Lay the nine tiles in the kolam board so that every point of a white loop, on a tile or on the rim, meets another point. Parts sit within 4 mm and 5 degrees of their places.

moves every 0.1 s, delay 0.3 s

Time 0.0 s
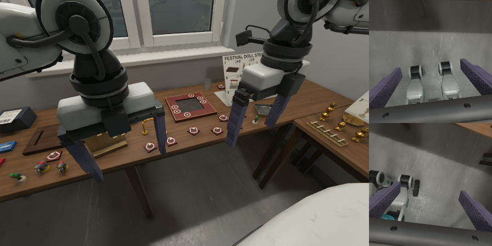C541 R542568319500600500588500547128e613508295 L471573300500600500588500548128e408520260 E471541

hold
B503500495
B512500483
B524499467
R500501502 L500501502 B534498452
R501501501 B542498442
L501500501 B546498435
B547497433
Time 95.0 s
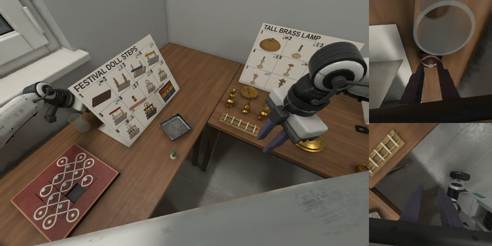C554 R560604304500600499518500402032e629542273 L400641373523585548409501542028e393566268 E489554

L500500500
L500500500
L500500500499500500494
L500501501
hold
hold
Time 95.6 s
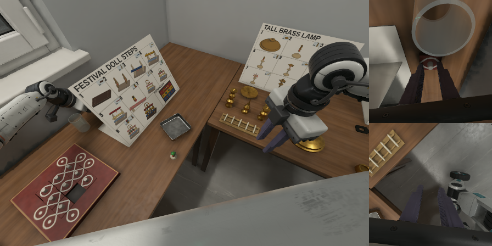C554 R560604304500600499518500402032e629542273 L400641373522586547409500542028e394566269 E489554

hold
L499500500501500500494
hold
L500500500500500500494
hold
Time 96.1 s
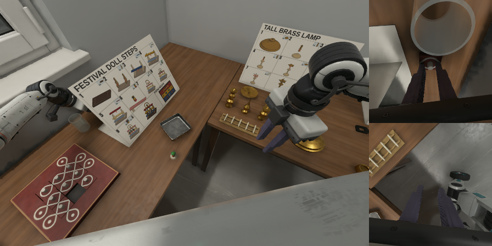C554 R560604304500600499518500402032e629542273 L400642374522586547409500542017e395566270 E489554

L500500500500500500496
hold
L500497500501500499500
L501493499503500499500
L501489498505500498500
L501487496507499497500
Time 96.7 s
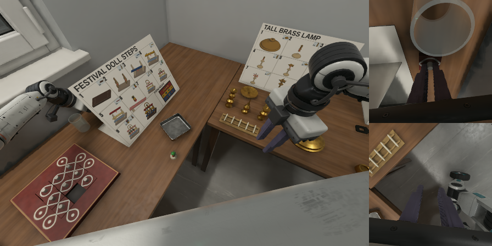C554 R561604304500600499518500402032e629542273 L400642374522586547409500542012e394566269 E489554

L501485496509498495500
L501485495510498495500
L501485494511497495500
L502485494511497495500
L501485493511497496500
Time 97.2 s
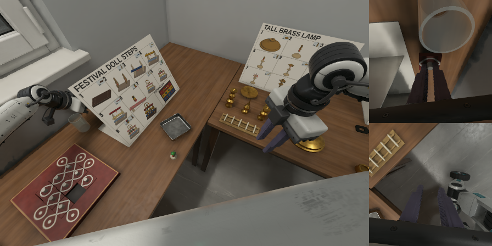C554 R560604304499600499518500402032e629542273 L400636372525579556408500540012e387567261 E489554

L501484491510498496500
L500483486508500497500
L499483482505502498500
L498483480504502498500
L498482480503503498500
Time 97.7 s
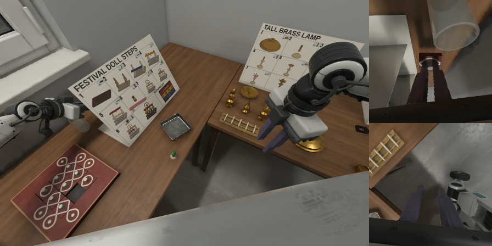C554 R561604304499600499518500402032e629542273 L401626368527563573406500535012e377569243 E489554

L498482479502504498500
L499484478502504499500
L500489477501505500500
L502494476499506501500
L503498476497507501500
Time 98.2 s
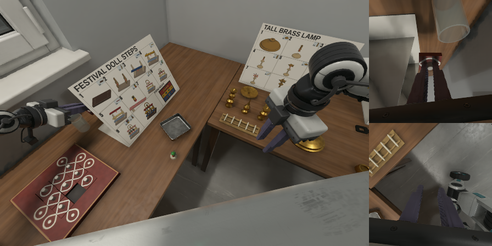C554 R561604304499600499518500402032e629542273 L399617358532557576408500539012e372564233 E489554

L504500475496508501500
L504501476496508502500
L504502476496508502500
L503502477496508502500
L503502477496508503500
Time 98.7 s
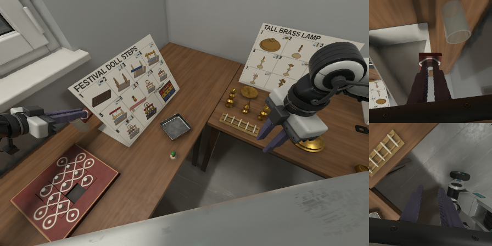C554 R561604304499600499518500402032e629542273 L401614343541560569414500551012e367557222 E489554

L503502476496508503500
L504501476496508502500
L503502477496508502500
L503503478497509503500
L503503481498511502500
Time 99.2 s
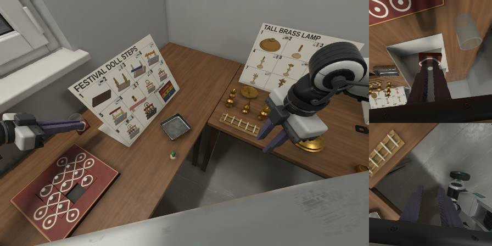C554 R560604304499600499518500402032e629542273 L402615331546566559421500562012e366553218 E489554

L503504482498512502500
L502504483498512502500
L502504484498512502500
L502504484498512502500
L502504483498512502500
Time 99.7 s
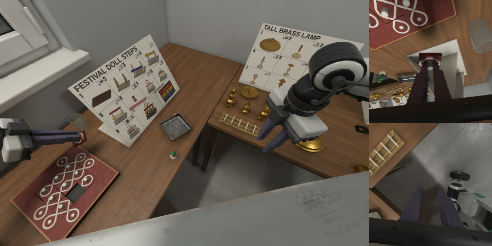C554 R560604304499600499518500402032e629542273 L404617319553571546434500575012e365550215 E489554

L502503483499512502500
L502504483499512502500
L502505482498512503500
L502504482499512503500
L502504483499512502500
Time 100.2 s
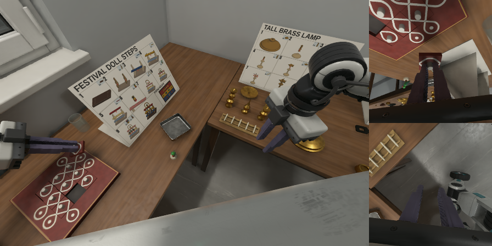C554 R560604304499600499518500402032e629542273 L405619310559575531453500589012e365551216 E489554

L501504482499512502500
L501504483499512503500
L501504483499512503500
L501504483499512502500
L501504483499512502500
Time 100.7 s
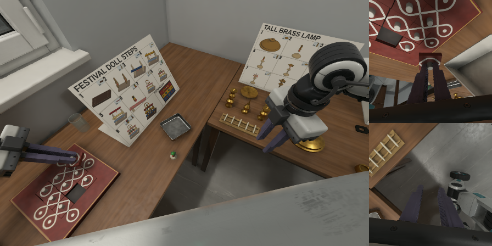C554 R561604304500600499518500402032e629542273 L406621300561578516475500597012e365551216 E489554

L501504483500512503500
L501504483500512503500
L500504483500511503500
L501503483500512502500
L500503483500512502500
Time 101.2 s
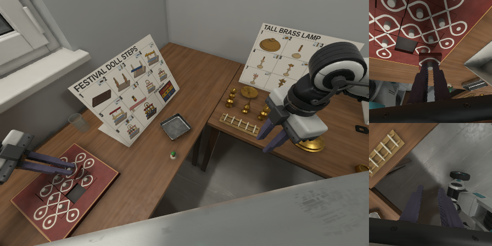C554 R561604304500600499518500402032e629542273 L406623291558581501498500600012e365551216 E489554

L500504484500512503500
L501506485500511503500
L500510486500510502500
L500515490500507501500
L500518496
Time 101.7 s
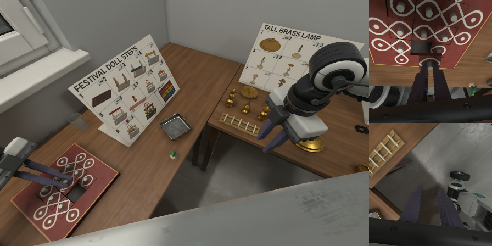C554 R561604304500600499518500402032e629542273 L406626281553584489521500598012e365551216 E489554

L501516499500501500500
L500511500
L500505500
hold
L500500500
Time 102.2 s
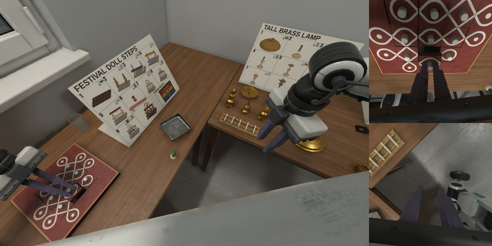C554 R560604304500600499518500402032e629542273 L407634277550585483531501595012e366554217 E489554

hold
hold
L500503500
L499506500
hold
hold
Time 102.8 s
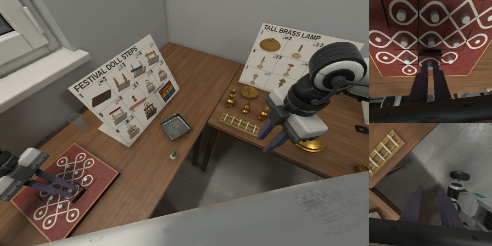C554 R561604304500600499518500402032e629542273 L407635277549585483531501595012e366554217 E489554

L500500500
hold
L500501499
L500503499
L500506500
L500507500
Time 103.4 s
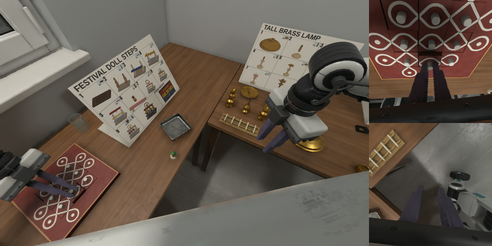C554 R561604304500600499518500402032e629542273 L406637277549585483531501595012e366555217 E489554

L500505500
hold
hold
L500500500
hold
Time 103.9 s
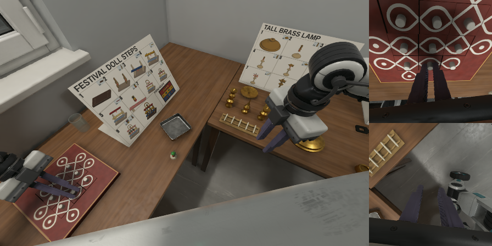C554 R560604304500600499518500402032e629542273 L406639277549585483531501595012e367556217 E489554

L500500500500500500521
hold
hold
hold
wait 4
L500496500
